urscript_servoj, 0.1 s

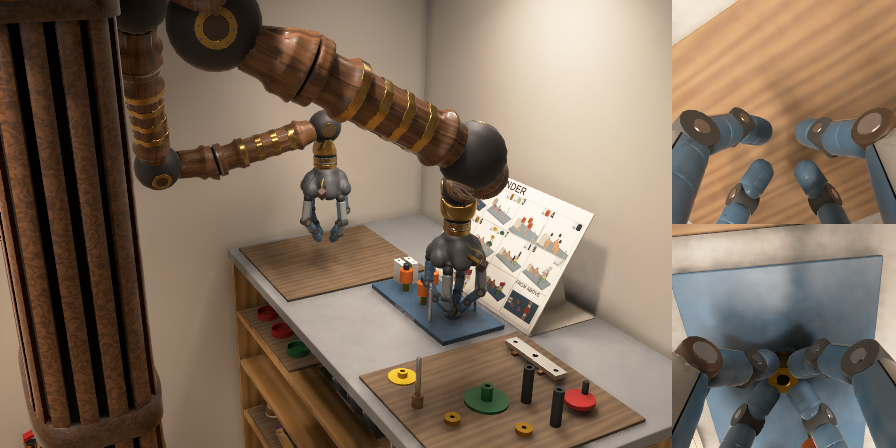R joints 16 62 -106 69 68 -67 -68, 682 6 43, 0 0 -100, -64 77 0, 17, tips 0 -19 176, 18 0 176, 0 17 175, -18 0 175. L joints 85 29 -89 105 30 -104 26, 551 392 108, 0 0 -100, -97 -25 0, 33, tips 0 26 178, 27 0 179, 0 -26 178, -27 0 179. Torso joints 603. Base. Camera -222 -1219 826, 41 83 -36, 89 -45 -1
servoj([0.2718, 1.0898, -1.8456, 1.2059, 1.1824, -1.1664, -1.1793]) # right
rq_move(233) # right
set_thumb([0.000, -0.019, 0.176]) # right
set_index([0.018, 0.000, 0.176]) # right
set_middle([0.000, 0.017, 0.175]) # right
set_ring([-0.018, 0.000, 0.175]) # right
servoj([1.4832, 0.5019, -1.5510, 1.8356, 0.5173, -1.8086, 0.4535]) # left
rq_move(212) # left
set_thumb([0.000, 0.026, 0.178]) # left
set_index([0.027, 0.000, 0.179]) # left
set_middle([0.000, -0.026, 0.178]) # left
set_ring([-0.027, 0.000, 0.179]) # left
set_torso([0.603])
set_base([0.000, 0.000, 0.0000])

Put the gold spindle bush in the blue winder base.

servoj([0.2668, 1.0828, -1.8451, 1.1933, 1.1790, -1.1589, -1.1837]) # right
rq_move(253) # right
set_thumb([0.000, 0.001, 0.164]) # right
set_index([-0.011, -0.001, 0.155]) # right
set_middle([0.002, -0.011, 0.156]) # right
set_ring([0.012, 0.001, 0.154]) # right
set_index([0.027, 0.000, 0.180]) # left
set_ring([-0.026, 0.000, 0.179]) # left
set_base([0.000, 0.000, -0.0002])
